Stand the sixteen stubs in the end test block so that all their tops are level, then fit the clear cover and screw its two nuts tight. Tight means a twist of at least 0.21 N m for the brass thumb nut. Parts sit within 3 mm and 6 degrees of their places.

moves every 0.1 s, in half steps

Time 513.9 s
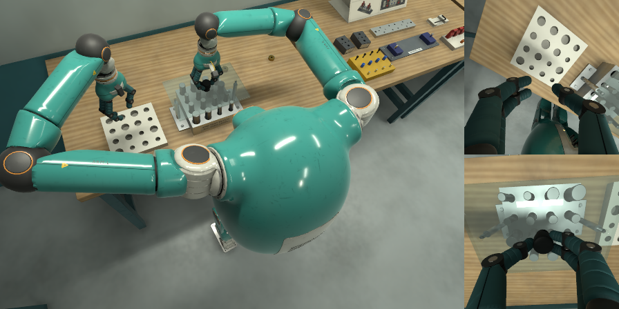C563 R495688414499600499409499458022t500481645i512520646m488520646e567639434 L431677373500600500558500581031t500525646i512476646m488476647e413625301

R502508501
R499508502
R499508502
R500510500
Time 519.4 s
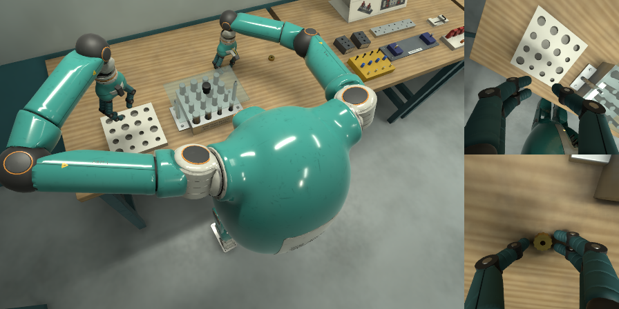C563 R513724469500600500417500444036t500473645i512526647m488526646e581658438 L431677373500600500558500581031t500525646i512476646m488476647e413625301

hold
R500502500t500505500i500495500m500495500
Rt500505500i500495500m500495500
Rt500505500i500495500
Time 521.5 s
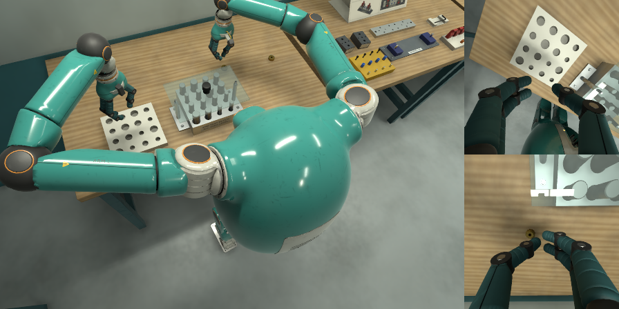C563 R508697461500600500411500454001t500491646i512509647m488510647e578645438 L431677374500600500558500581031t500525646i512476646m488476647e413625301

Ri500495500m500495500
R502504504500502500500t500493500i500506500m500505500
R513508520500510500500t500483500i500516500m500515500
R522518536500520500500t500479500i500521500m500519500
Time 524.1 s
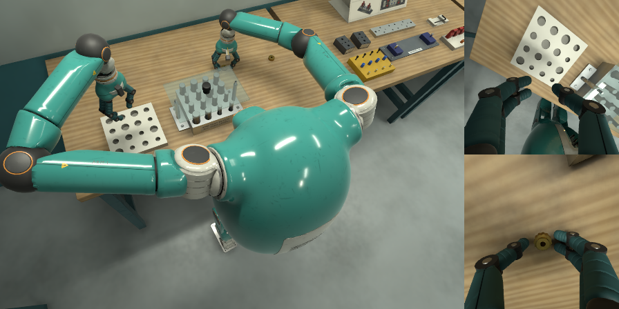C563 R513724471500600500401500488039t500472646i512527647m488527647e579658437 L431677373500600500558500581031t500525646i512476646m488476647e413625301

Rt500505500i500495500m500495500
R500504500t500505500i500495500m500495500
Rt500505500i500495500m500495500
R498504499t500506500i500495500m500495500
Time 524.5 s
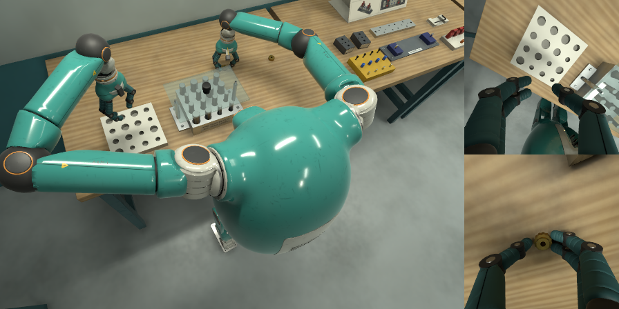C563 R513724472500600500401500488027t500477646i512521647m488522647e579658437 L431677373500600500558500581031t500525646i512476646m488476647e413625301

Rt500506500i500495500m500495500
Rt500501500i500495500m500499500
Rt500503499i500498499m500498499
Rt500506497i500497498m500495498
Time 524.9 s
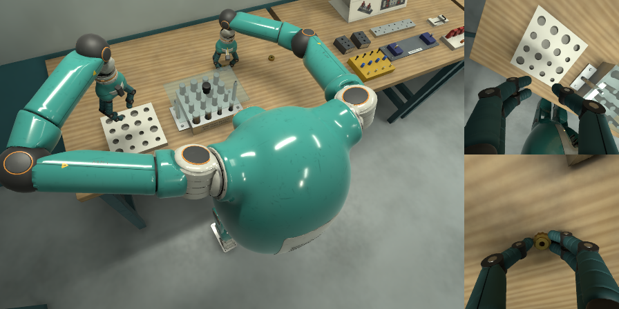C563 R513724471500600500401500488024t500478646i512518647m488520647e579658437 L431677373500600500558500581031t500525646i512476646m488476647e413625301

Rt500510497i500495498m500493498
Rt500511496i500494498m500493498
R498500499t500510497
R501486498i500494498
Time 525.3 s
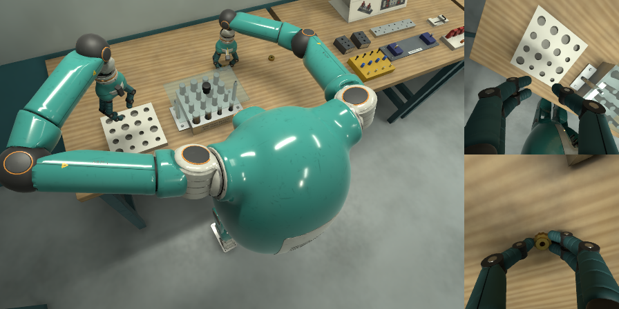C563 R513724471500600500401500488022t500480645i512518646m488519647e579659437 L431677373500600500558500581031t500525646i512476646m488476647e413625301

R501470498m500493498
R506458502500502500500
R511460502496506500500
R510472504488520500500
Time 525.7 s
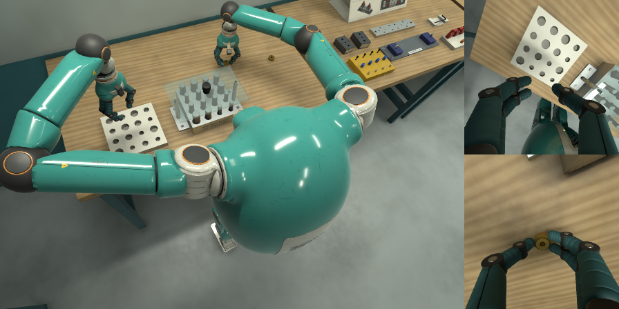C563 R514716471500600498400500492022t500480645i512518646m488519647e580655438 L431677373500600500558500581031t500525646i512476646m488476647e413625301

R508482505481536500500
R508488505478546500500
R508488505476552504500
R511488505476554508500
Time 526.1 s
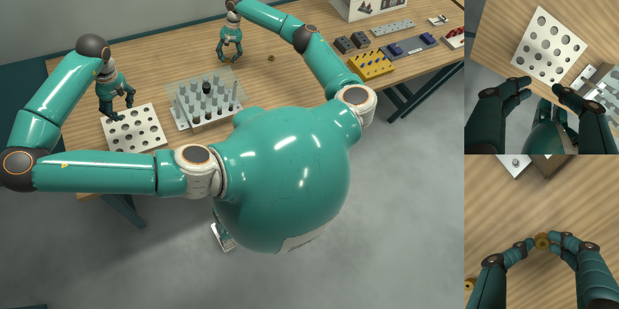C563 R516713472494598482404499527022t500480645i512518646m488519647e579655438 L430677373500600500558500581031t500525646i512476646m488476647e413625301

R515488507476554511500
R517488506477554514500e546506510
R519490507478554517500
R517492506481554519500
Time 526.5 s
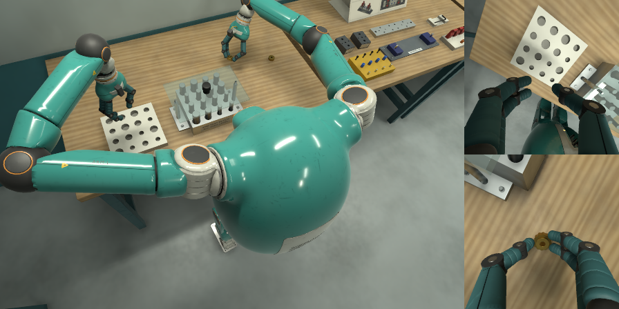C563 R519710474473592473423497564022t500480645i512518646m488519647e588657439 L431677373500600500558500581031t500525646i512476646m488476647e413625301

R518496505484552521500
R521498504485548528500
R522500502485544535500
R524506503485538542500
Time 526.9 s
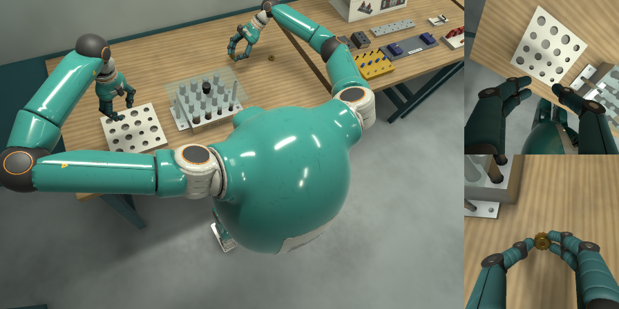C563 R523710474444580477452491587022t500480645i512518646m488519647e608665438 L431677373500600500558500581031t500525646i512476646m488476647e413625301

R526512504486532548500
R526516504489530550500
R524518503494530551500e578570448
R521520501499530549500e565570442
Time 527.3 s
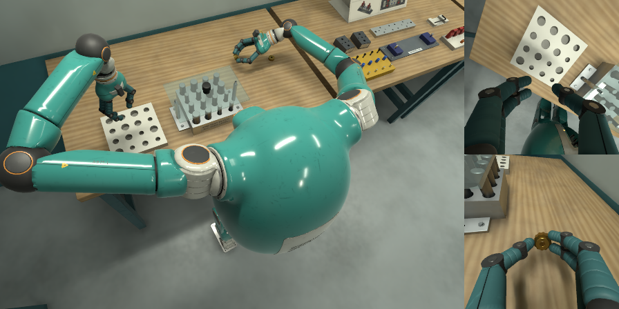C563 R527713475415552490478484596022t500480645i512518646m488519647e626679428 L431677373500600500558500581031t500525646i512476646m488476647e413625301

R514520500503528544500
R510518499502522537500
R508522498502516530500
R509528501502510520500
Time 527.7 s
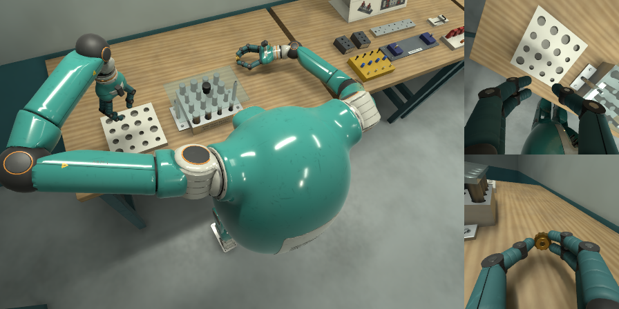C563 R530717476404529504498478598022t500480645i512518646m488519647e633693416 L431677373500600500558500581031t500525646i512476646m488476647e413625301

R509536501500504514500
R504530500501500510500
R501520498501500506500
R500508500501500503500
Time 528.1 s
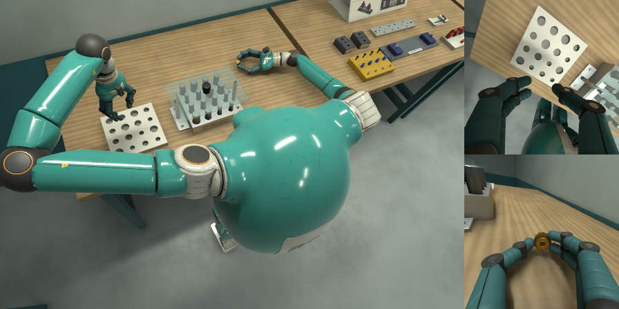C563 R531722476403522506500478598022t500480645i512518646m488519647e630700412 L431677373500600500558500581031t500525646i512476646m488476647e413625301

hold
hold
hold
R500502500
R500504500
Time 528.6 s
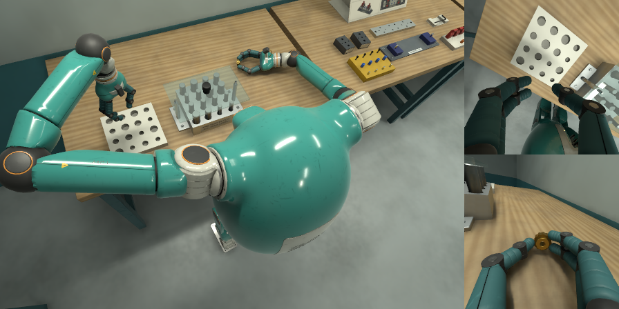C563 R531722476403522505500478598022t500480645i512518646m488519647e630700412 L431677373500600500558500581031t500525646i512476646m488476647e413625301

R500508500
R500508500
R500508500
R500506500
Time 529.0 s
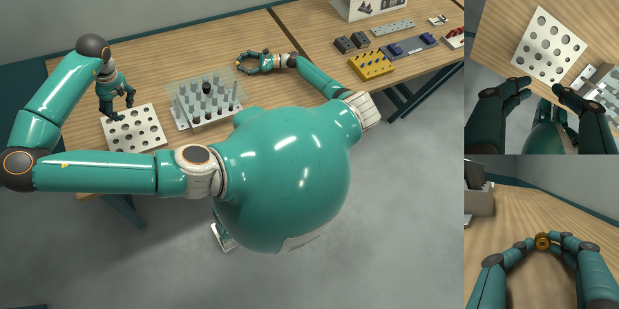C563 R530724476403522505500478598022t500480645i512518646m488519647e629701412 L431677373500600500558500581031t500525646i512476646m488476647e413625301

R502508501
R502508501
R500498500
hold
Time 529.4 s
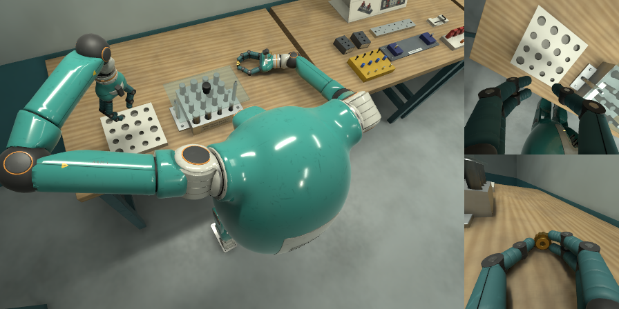C563 R531724476403522505500478598022t500480645i512518646m488519647e629701411 L431677373500600500558500581031t500525646i512476646m488476647e413625301

hold
hold
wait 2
Rt500506498i500495499m500494498
R500498500t500502500i500498500m500498500
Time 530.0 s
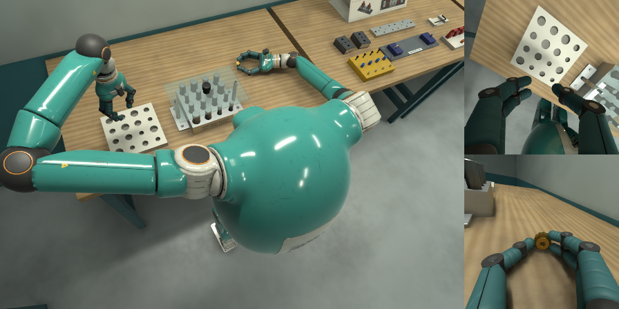C563 R531724476403522505500478598022t500480645i512518646m488519647e629701412 L431677373500600500558500581031t500525646i512476646m488476647e413625301

Rt500499500i500501500m500501500
Rt500498500i500502500m500502500
Rt500497500i500504500m500504500
Rt500496500i500505500m500505500
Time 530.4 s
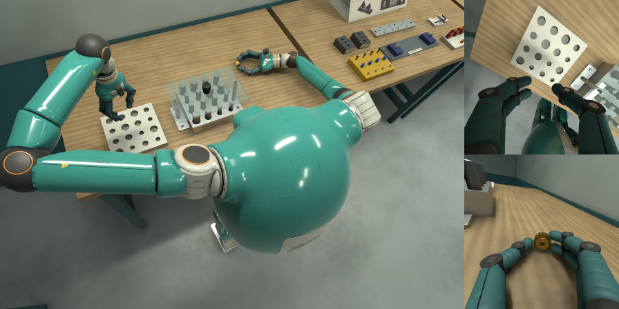C563 R531724476403522505500478598025t500478646i512520647m488521647e629701412 L431677373500600500558500581031t500525646i512476646m488476647e413625301

Rt500490500i500510500m500510500
Rt500492500i500509500
hold
hold
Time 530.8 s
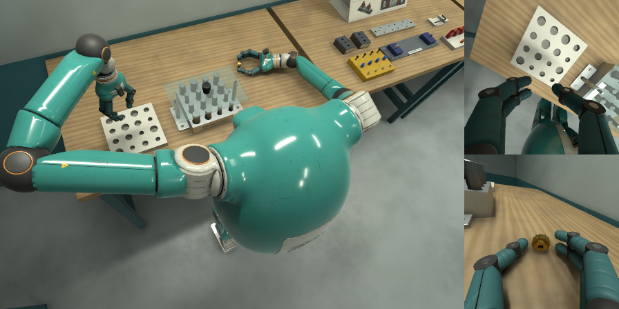C563 R531724476403522505500478598044t500469646i512529647m488530647e629701412 L431677373500600500558500581031t500525646i512476646m488476647e413625301

hold
Ri500501500
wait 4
R502498501
R503486499500500493500
R504472498500500486500
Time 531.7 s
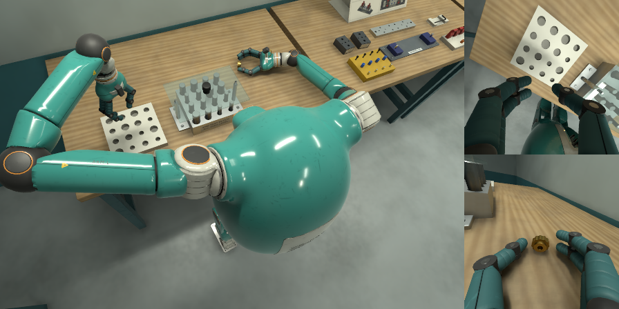C563 R531722476404526505500478598046t500468646i512531647m488531647e631700412 L431677373500600500558500581031t500525646i512476646m488476647e413625301

R504462498500500481500
R504464500498500477500
R499470502495500471500
R496480500491502461500
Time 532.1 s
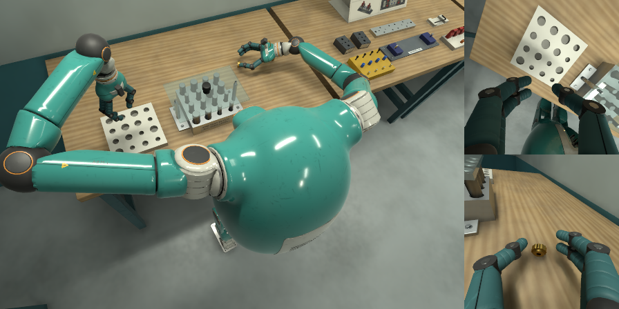C563 R531715476411545505496481598046t500468646i512531647m488531647e636688419 L431677373500600500558500581031t500525646i512476646m488476647e413625301

R494484498491504451500
R494484498489506446500
R493484500489508443500
R493486500490508441500
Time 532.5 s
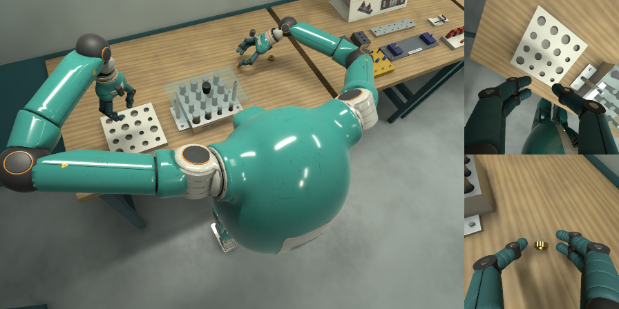C563 R530713476436576503495491599046t500468646i512531647m488531647e631669430 L431677373500600500558500581031t500525646i512476646m488476647e413625301

R493484503492510442500
R492486502492510442500
R488488500493510444500
R488490500494510446500
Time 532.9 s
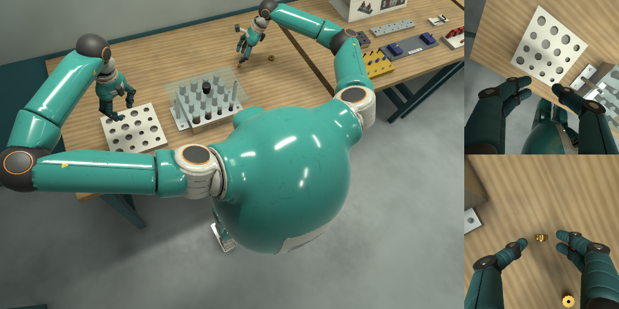C563 R530710476473596502500499600046t500468646i512531647m488531647e614657438 L431677373500600500558500581031t500525646i512476646m488476647e413625301

R490490501497508453500
R493492500498506463500
R496494500500504474500
R498498499499502483500
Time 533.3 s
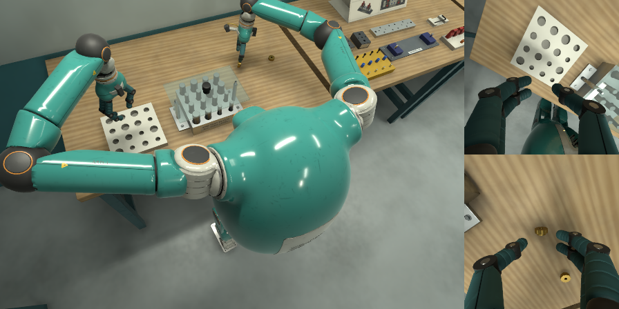C563 R529709476498600501505500600046t500468646i512531647m488531647e597652440 L431677373500600500558500581031t500525646i512476646m488476647e413625301

hold
R498500499
hold
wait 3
R500504500
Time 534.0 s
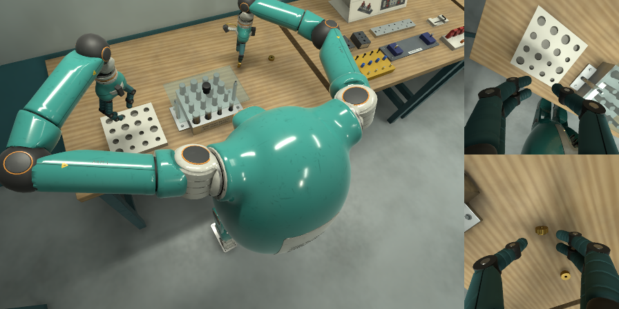C563 R529709476500600500505500600046t500468646i512531647m488531647e595651440 L431677373500600500558500581031t500525646i512476646m488476647e413625301

hold
R500504500
hold
R500500500
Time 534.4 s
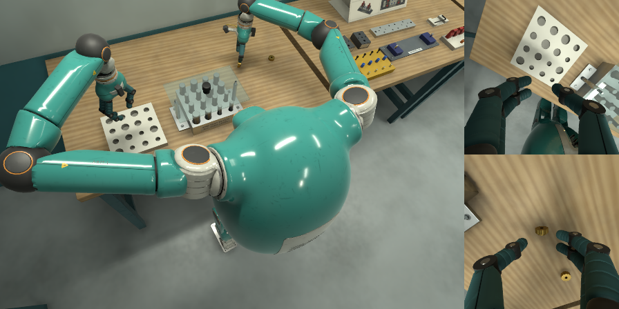C563 R529710476500600500505500600046t500468646i512531647m488531647e595652440 L431677373500600500558500581031t500525646i512476646m488476647e413625301

R499496502t500502500i500497500m500497500
R497482505t500504499m500497499
R492472509t500502500m500497500
R483482520t500504499i500498499m500497499
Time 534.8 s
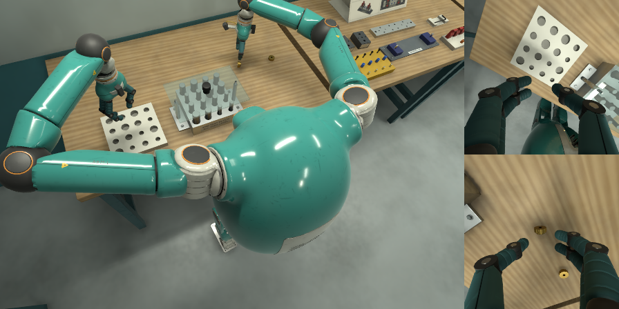C563 R528706477500600500505500600041t500471645i512528647m488529646e593650440 L431677373500600500558500581031t500525646i512476646m488476647e413625301

R473502531t500500501i500499500m500499500
R478526531t500499500
R486542522t500499500
R495538511
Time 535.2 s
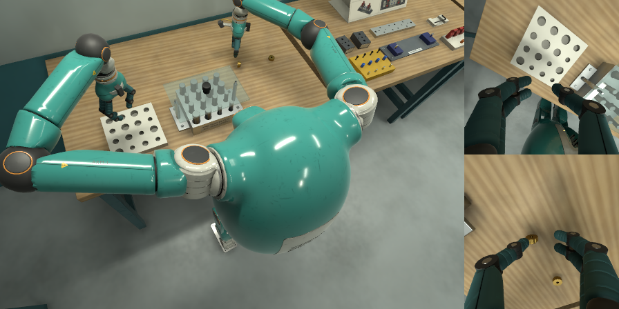C563 R524709482500600499505501600040t500471646i512528647m488528646e584652439 L430677373500600500558500581031t500525646i512476646m488476647e413625301

R500524504e494504498
R500522500
R498526499
R498532499
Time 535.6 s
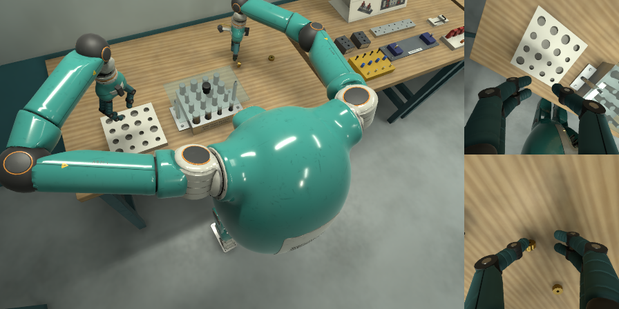C563 R523717483500600500505500600039t500471645i512528647m488528646e583654438 L431677373500600500558500581031t500525646i512476646m488476647e413625301

R500526500
R509518501
R517512499
R524506499
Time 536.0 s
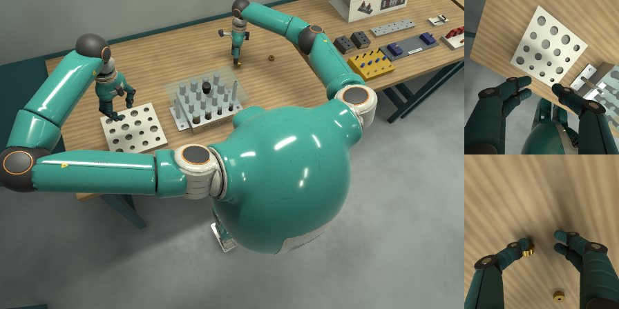C563 R525721483500600500505500600039t500471645i512528647m488528646e585656438 L431677373500600500558500581031t500525646i512476646m488476647e413625301

R526500500
R522492500
R514484500
R507476500
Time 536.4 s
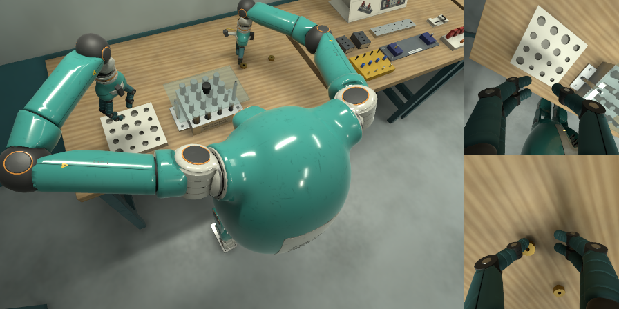C563 R530719483500600500505500600039t500471645i512528647m488528646e590656439 L431677373500600500558500581031t500525646i512476646m488476647e413625301

R502476497
R506486487
R512496481
R514502478
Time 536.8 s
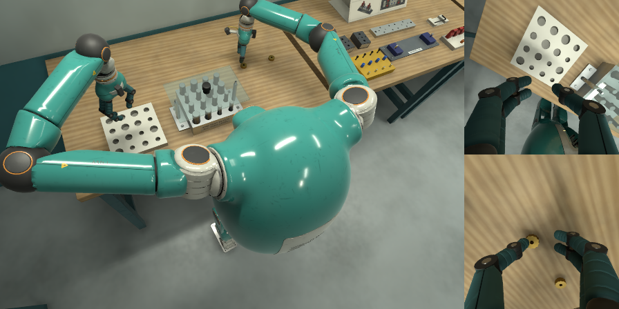C563 R531716481500600500505500600039t500471645i512528647m488528646e594654440 L431677373500600500558500581031t500525646i512476646m488476647e413625301

R515502476
R513502480
R510502485
R504502490
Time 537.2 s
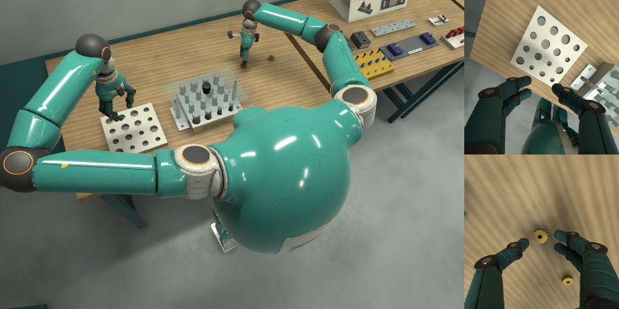C563 R534717477500600500505500600039t500471645i512528647m488528646e599655440 L431677373500600500558500581031t500525646i512476646m488476647e413625301

hold
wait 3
R500498500
hold
hold
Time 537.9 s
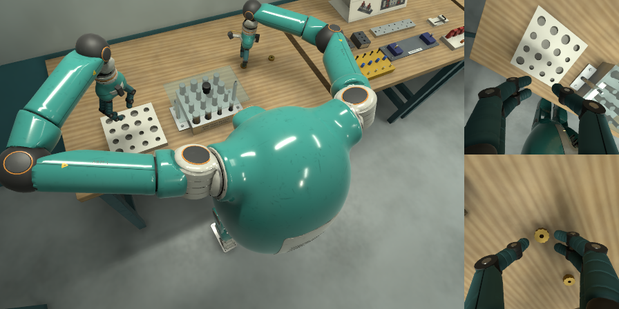C563 R534717476500600500505500600039t500471645i512528647m488528646e600655440 L431677373500600500558500581031t500525646i512476646m488476647e413625301

hold
R503510499
R505520496
R505528496e503506499
R502532501
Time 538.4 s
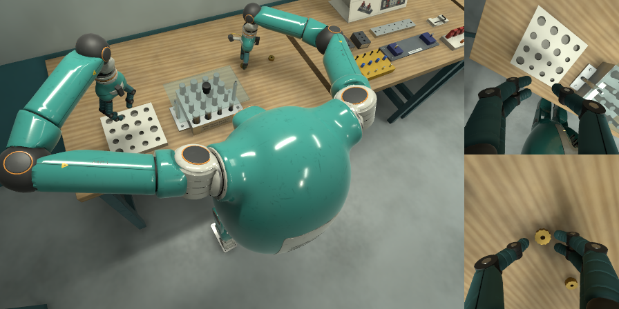C563 R535720475500600500505500600039t500471645i512528647m488528646e600656440 L431677373500600500558500581031t500525646i512476646m488476647e413625301

R499526502
R500518500
R500506500
hold
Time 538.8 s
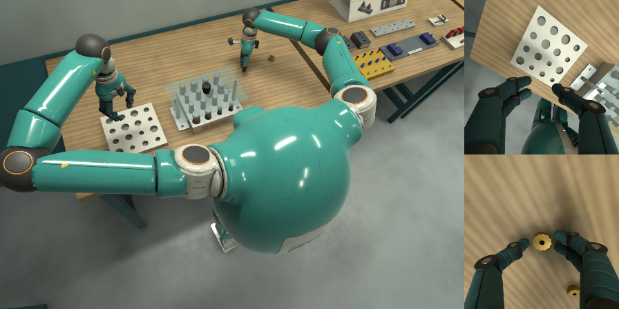C563 R535724476500600500505500600039t500471645i512528647m488528646e600658439 L431677373500600500558500581031t500525646i512476646m488476647e413625301

hold
Rt500505500i500495500m500496500
hold
Ri500495500m500496500
R501502498t500505500i500495500m500496500
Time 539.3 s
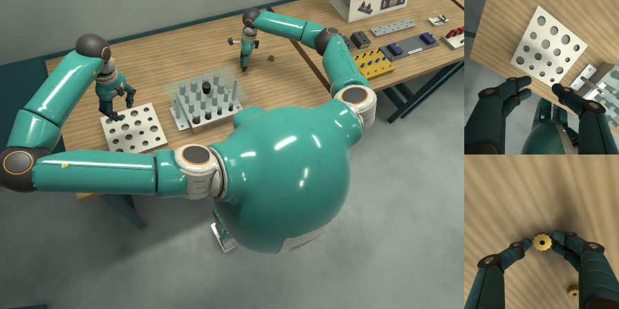C563 R535724475500600500505500600031t500476645i512523647m488524646e600658439 L431677373500600500558500581031t500525646i512476646m488476647e413625301

Rt500504500i500495500m500496500
Rt500504500i500495500m500496500
R498500499t500504500i500495500m500496500
Rt500499500i500500499m500496500
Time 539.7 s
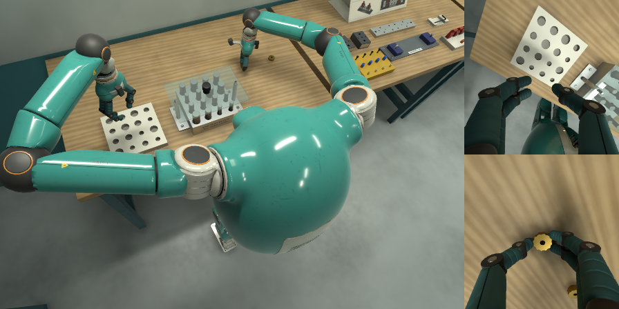C563 R535724475500600500505500600024t500479646i512520647m488520646e600658439 L431677373500600500558500581031t500525646i512476646m488476647e413625301

Rt500499500i500500499m500496500
Rm500496501
Rt500505499i500496500m500499500
Rt500511496i500492498m500495498
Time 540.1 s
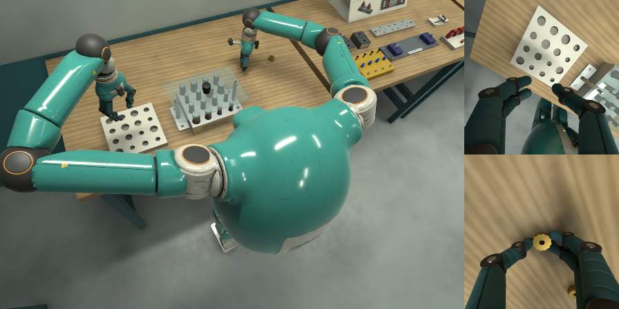C563 R535724475500600500505500600024t500478646i512520646m488518647e600658439 L431677373500600500558500581031t500525646i512476646m488476647e413625301

Rt500517494i500488497m500491496
R500500500500502500500i500488496m500490496
Rt500510497i500491498m500493498
Ri500491497
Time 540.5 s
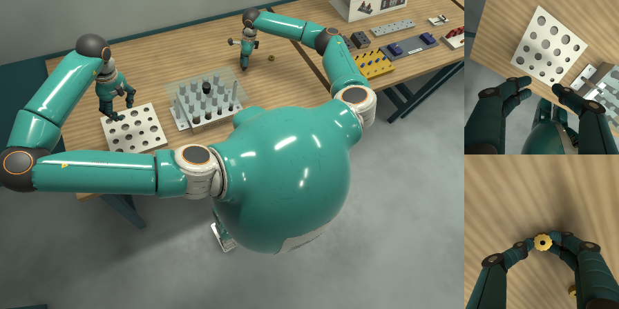C563 R534724475500600500506500600021t500481645i512519647m488518646e600658439 L431677373500600500558500581031t500525646i512476646m488476647e413625301

hold
hold
R500474500
R498444499
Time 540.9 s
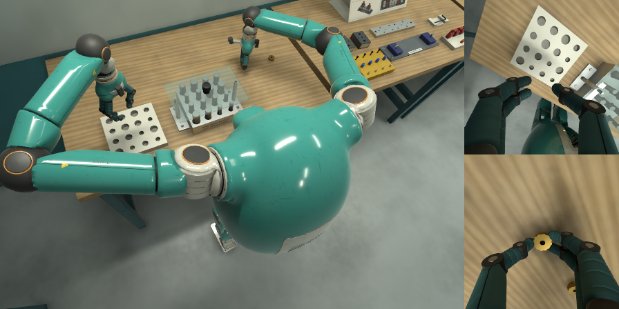C563 R534720475500600500506500600021t500480645i512519646m488518646e600657440 L431677373500600500558500581031t500525646i512476646m488476647e413625301

R490416489
R482404477
R466406460t500511496m500493497
R453418447t500512496i500490497m500491497
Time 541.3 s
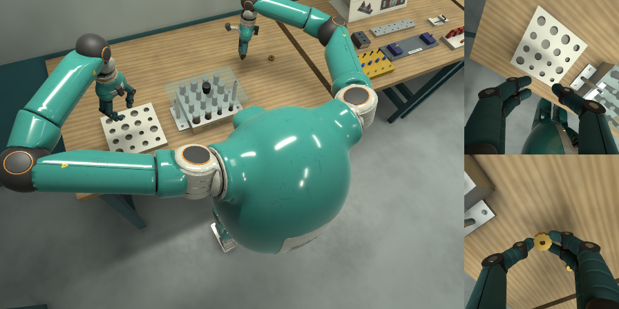C563 R529701469499600500506500600021t500480645i512519646m488518646e599648440 L431677373500600500558500581031t500525646i512476646m488476647e413625301

R443434437t500514495i500488496m500490496e461464501
R437444431e452466498
R434456425e446476496
R429460422t500512495i500490496m500492497
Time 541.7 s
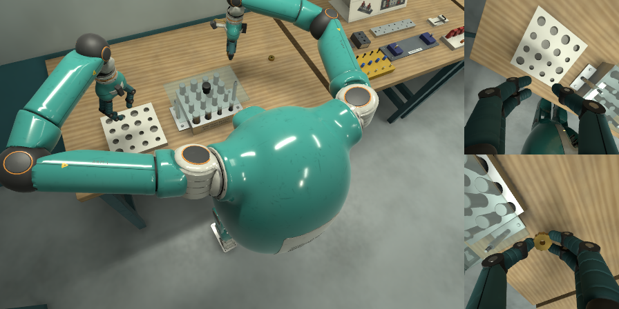C563 R515689453500600500506500600020t500481645i512519646m488517646e590641440 L431677373500600500558500581031t500525646i512476646m488476647e413625301

R430472420t500510497i500491497m500494498
R428474419
R428482419
R426486419
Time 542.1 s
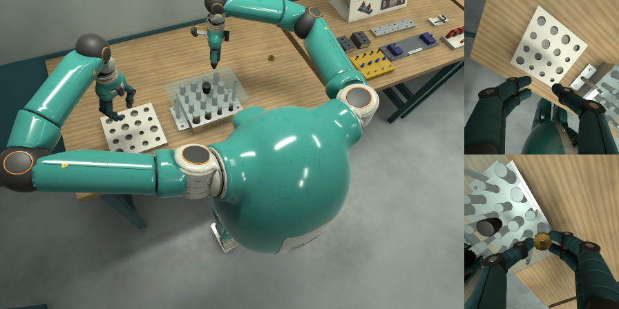C563 R501685438500600500506500600021t500480645i512519646m488518646e575639437 L431677373500600500558500581031t500525646i512476646m488476647e413625301

R423488420
R424492418
R426496419e423486458
R426502419
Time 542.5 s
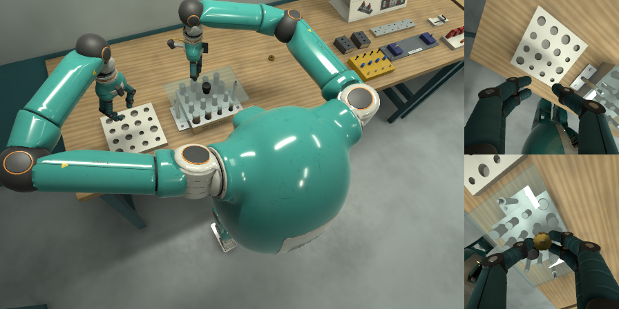C563 R482683418500600500506500600021t500480645i512519646m488518646e557637429 L431677373500600500558500581031t500525646i512476646m488476647e413625301

R427508421
R432516424
R445522437
R461530454
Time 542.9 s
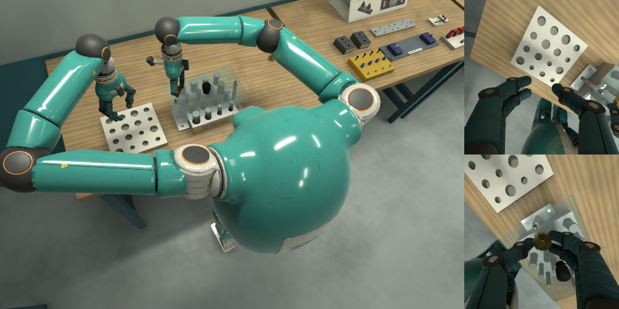C563 R468687403500600500506500600021t500480645i512519646m488518646e542637418 L430677373500600500558500581031t500525646i512476646m488476647e413625301

R477528476
R491522492
R498514499
R500508500
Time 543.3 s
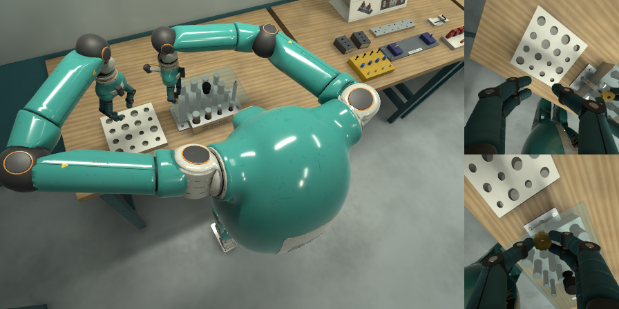C563 R466691401500600500506500600021t500480645i512519646m488518646e539640415 L431677373500600500558500581031t500525646i512476646m488476647e413625301

hold
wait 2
R500502500
R503504499
R504506498
